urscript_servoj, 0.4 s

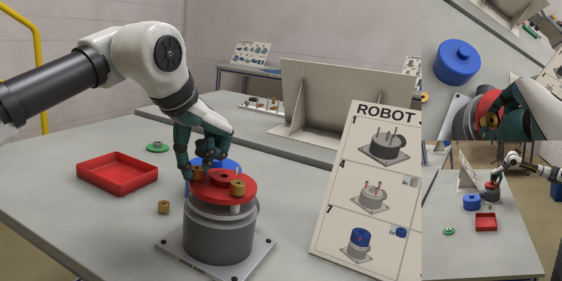R joints 23 63 88 56 -73 8, 495 -583 149, 0 0 -100, 98 -19 0, 9, tips 15 30 124, 15 63 125, 6 43 67, -10 40 60, -21 40 54. Torso joints 335. Base. Camera 79 -900 387, 77 54 -33, 60 -80 8
servoj([0.4006, 1.0939, 1.5325, 0.9816, -1.2662, 0.1479])
rq_move(232)
set_thumb([0.015, 0.030, 0.124])
set_index([0.015, 0.063, 0.125])
set_middle([0.006, 0.043, 0.067])
set_ring([-0.010, 0.040, 0.060])
set_little([-0.021, 0.040, 0.054])
set_torso([0.335])
set_base([0.000, 0.000, 0.0000])

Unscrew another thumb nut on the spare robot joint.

servoj([0.7398, 0.9917, 1.1599, 1.2368, -1.5360, -0.7351])
rq_move(255)
set_thumb([0.016, 0.042, 0.120])
set_index([0.017, 0.053, 0.121])
set_middle([0.006, 0.043, 0.064])
set_ring([-0.010, 0.041, 0.057])
set_little([-0.021, 0.040, 0.052])
